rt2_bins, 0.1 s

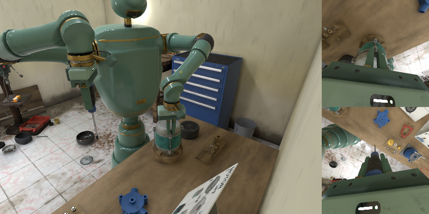R 425 -332 413, 0 0 -100, 87 -49 0, 29. L 442 -21 194, 1 1 -100, -48 -88 -2, 10. Base. Camera 971 -456 676, -72 52 -47, 58 82 1

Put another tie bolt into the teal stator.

0 128 128 128 128 128 128 211 128 128 127 128 128 128 255 128 128 128
